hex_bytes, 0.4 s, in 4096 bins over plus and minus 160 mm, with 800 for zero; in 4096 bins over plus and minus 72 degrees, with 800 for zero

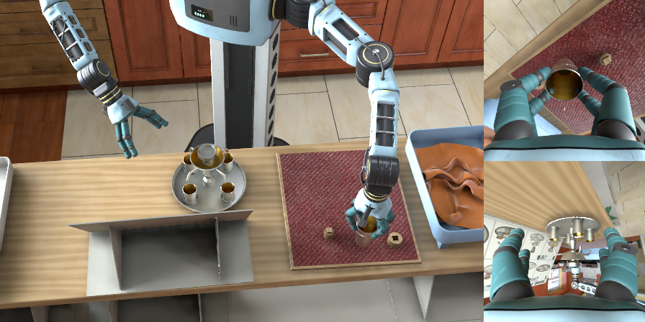R -261 1414 1215, 59 71 -40, 56 0 83, 112, tips 19 -66 131, 19 66 131, -19 66 131, -19 -66 131. L 320 1421 934, 0 100 0, -88 0 48, 36, tips 19 26 131, 19 -26 131, -19 -25 131, -19 25 131. Base. Camera 1525, 0 78 63, 100 0 0

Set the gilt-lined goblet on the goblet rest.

8008008008008008000008008008008008008008008008008008008007FF809742800800800CFA7F87DE7F380083F7EA80083D7E38007C57E6800800800
